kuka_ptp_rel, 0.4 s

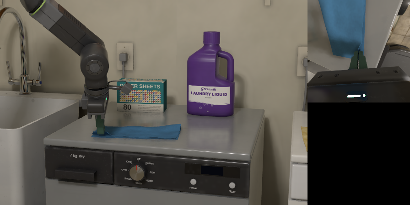R joints -42 44 86 28 42 9, 441 365 874, -8 36 -93, 21 -91 -37, 2. Torso joints 456. Camera 984 -994 1248, -27 94 -20, 96 27 0

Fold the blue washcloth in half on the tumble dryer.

PTP_REL {A1 -5.08, A2 0.14, A3 -0.99, A4 -18.86, A5 4.41, A6 18.52}
GRIP(31.8)
